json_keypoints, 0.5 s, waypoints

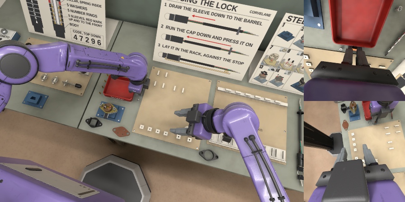R 398 -237 177, -5 64 -77, 100 7 0, 51. L 524 -44 16, 0 0 -100, 100 7 0, 15. Base. Camera 218 -217 787, 34 13 -93, 34 -94 0
{"right": {"points": [403.9, -314.0, 268.5, 363.0, -239.7, 176.5, 433.8, -234.5, 176.6]}, "left": {"points": [523.7, -44.2, 136.1, 541.2, -42.7, 16.1, 506.0, -45.2, 16.1]}, "base": [0.0, 0.0, 0.000]}

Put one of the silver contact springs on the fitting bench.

{"right": {"points": [404.1, -313.9, 268.5, 363.1, -239.6, 176.5, 433.9, -234.4, 176.6]}, "left": {"points": [523.1, -43.9, 159.6, 548.1, -41.9, 39.6, 498.0, -45.4, 39.6]}, "base": [0.1, 0.1, 0.000]}
